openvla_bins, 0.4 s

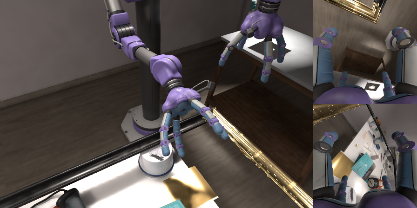R 123 115 677, 32 88 -36, -88 14 -45, 195, tips 0 -110 179, 110 0 179, 0 109 179, -110 0 179. L 350 -162 825, 1 74 67, -100 6 -6, 195, tips 0 110 179, 110 0 179, 0 -110 179, -110 0 179. Camera 1493, -1 -74 -67

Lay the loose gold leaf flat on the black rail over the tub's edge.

155 139 138 197 129 121 255 128 128 128 128 128 128 128 128 128 128 128 128 128 128 128 128 128 128 255 128 128 128 128 128 128 128 128 128 128 128 128
